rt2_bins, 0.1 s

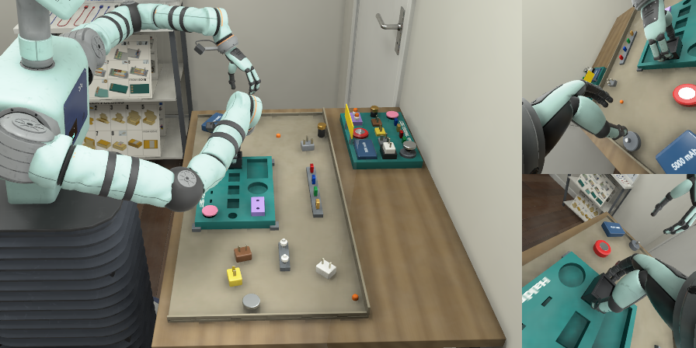R 458 134 860, -11 -9 -99, 1 100 -9, 41, tips 13 10 105, 17 63 106, 3 63 105. L 481 345 948, 0 0 -100, -85 53 0, 49, tips 13 -8 105, 18 -70 106, 4 -70 106. Base. Camera 513 -1069 1670, 1 81 -59, 100 -2 -1

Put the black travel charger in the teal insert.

0 128 129 128 128 128 128 174 128 128 128 128 128 128 128 128 128 128 128 128 128 128 128 99 128 128 128 128 128 128 128 128 128 128 128 128
